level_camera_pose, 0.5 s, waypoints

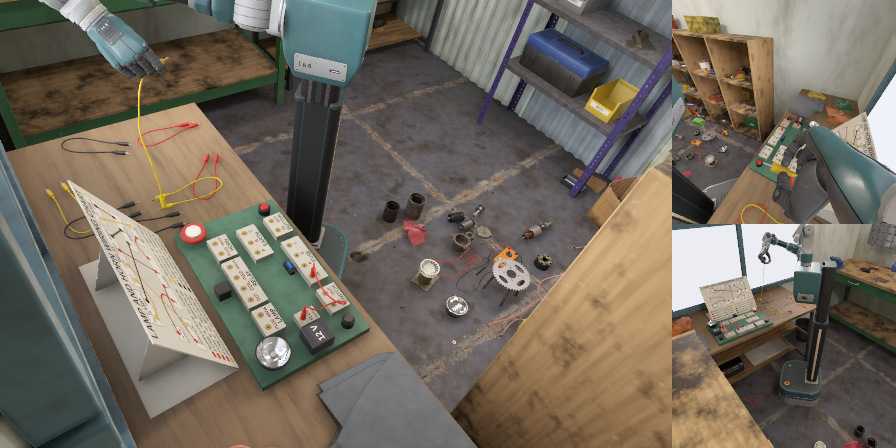R -290 600 925, 40 84 37, 67 0 -74, 1, tips 17 35 106, 20 55 108, 7 46 62, -10 43 56, -22 42 50. Base. Camera 1791, 10 74 67, 99 -14 0
R427650481540584537567500426001t500500500i500500500m500500500r500500500l500500500 B500500500

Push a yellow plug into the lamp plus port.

R459651472520585549593500463000t501508496i501491495
